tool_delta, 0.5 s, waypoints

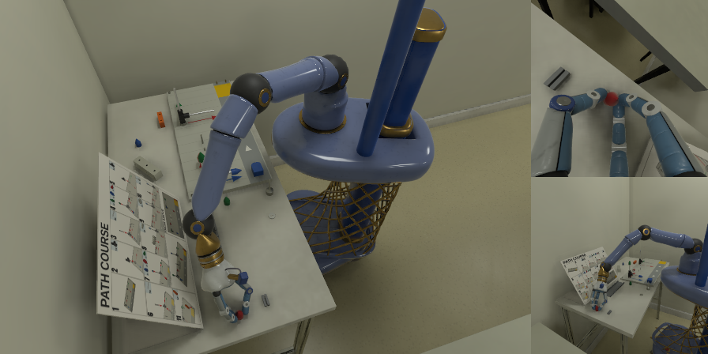R -88 851 266, 30 75 -60, -89 0 -45, 11, tips 0 -29 146, 6 2 147, -5 2 147. Base. Camera 868, -1 77 64, 100 1 0

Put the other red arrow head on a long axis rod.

R511497474500500500498t500507498i487494492m512494493 B500500500
